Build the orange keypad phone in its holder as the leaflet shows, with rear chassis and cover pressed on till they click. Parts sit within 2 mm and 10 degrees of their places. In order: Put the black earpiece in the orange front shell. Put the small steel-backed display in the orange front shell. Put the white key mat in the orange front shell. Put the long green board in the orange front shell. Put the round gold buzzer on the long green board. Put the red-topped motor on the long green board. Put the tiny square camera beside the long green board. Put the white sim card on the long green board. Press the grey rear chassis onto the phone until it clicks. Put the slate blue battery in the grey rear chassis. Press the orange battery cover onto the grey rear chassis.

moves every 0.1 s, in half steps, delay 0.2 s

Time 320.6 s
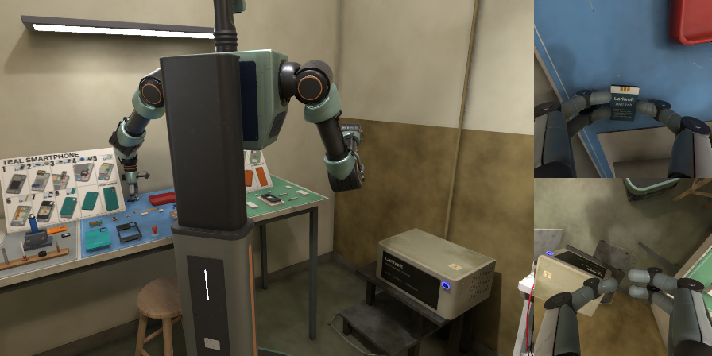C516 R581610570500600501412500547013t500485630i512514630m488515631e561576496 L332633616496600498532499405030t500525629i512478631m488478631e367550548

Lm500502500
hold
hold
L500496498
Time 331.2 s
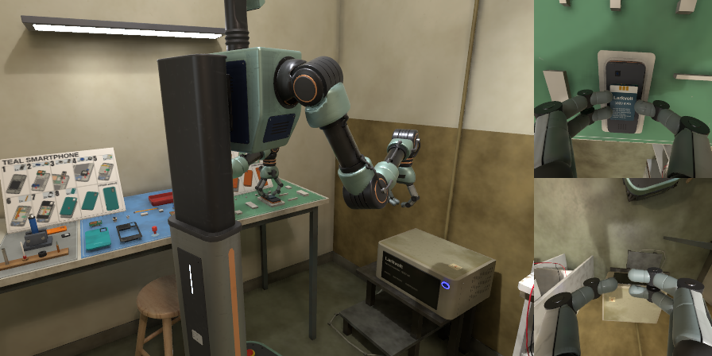C516 R614610516501600501438500578013t500485630i512514630m488515631e566576456 L501627599499600499586502551027t500523629i512479630m488479631e450582541

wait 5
L498498498
hold
hold
hold
L498500498
hold
Li500503499
hold
hold
hold
hold
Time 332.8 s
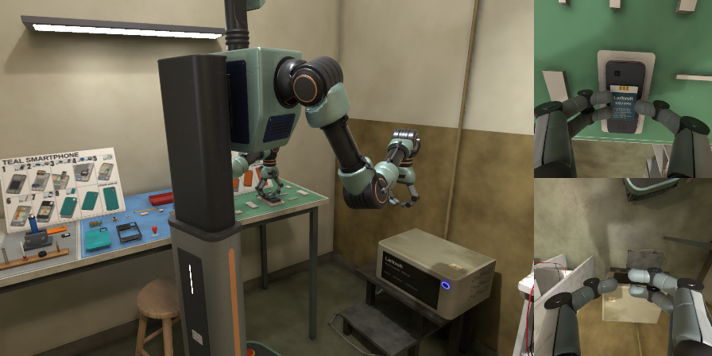C516 R614610516500600501438500578013t500485630i512514630m488515631e566576456 L501628599499600499586502551027t500523629i512479630m488479630e450582541

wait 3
L498500498
hold
L496500501
L496500501
Li500501500m500501500
Lt500497499i500501500m500501500
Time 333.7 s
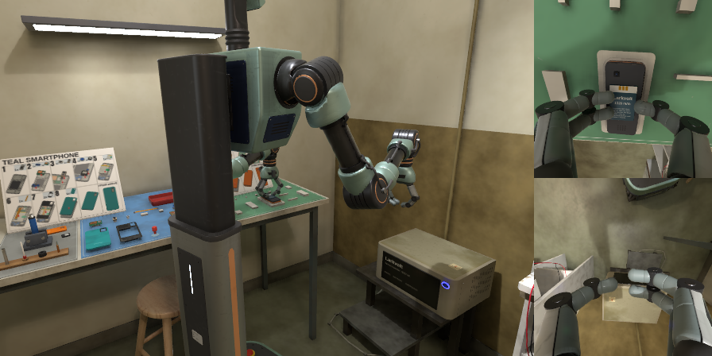C516 R614610516500600501438500578013t500485630i512514630m488515631e566576456 L501628599499600499586502551024t500522629i512482630m488482630e450582541

hold
Lm500501500
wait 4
Lt500507501i500490501m500489501
Lt500509502
Lt500510502i500491501
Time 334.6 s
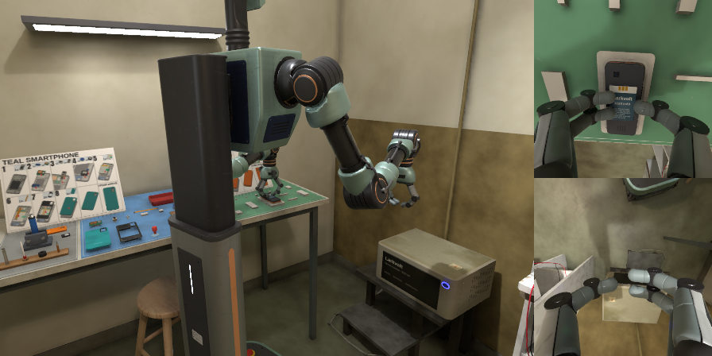C516 R614610516500600501438500578013t500485630i512514630m488515631e566576456 L501628599499600499586501551022t500522629i512483630m488483630e450582541

Lt500504500
hold
hold
Lt500499500
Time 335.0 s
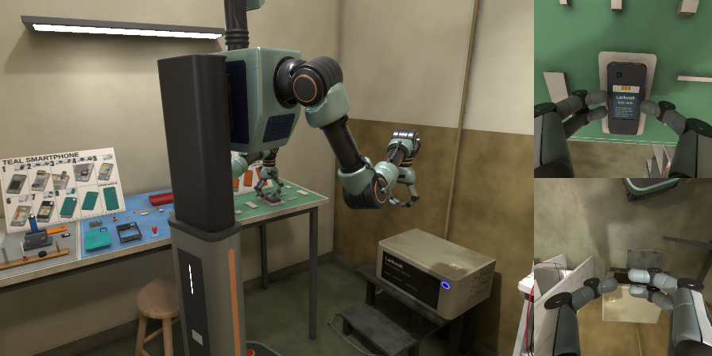C516 R614610516501600501438500578013t500485630i512514630m488515631e566576456 L501628599499600499586502551041t500530630i512473631m488473631e450582541

Lt500498500
hold
hold
hold
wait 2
